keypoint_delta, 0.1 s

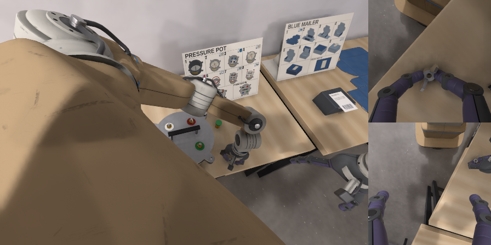R 367 461 76, 0 100 0, -57 0 82, 126, tips 0 -74 146, 0 74 147. L 210 723 215, 0 100 0, -88 0 47, 14, tips 0 14 145, 0 -16 146. Base. Head 55 60. Camera 738, 0 87 50, 100 0 0

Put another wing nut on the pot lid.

R500500500500500500500500500 L500493500511499493487499506t500488495i500517493 B500500500
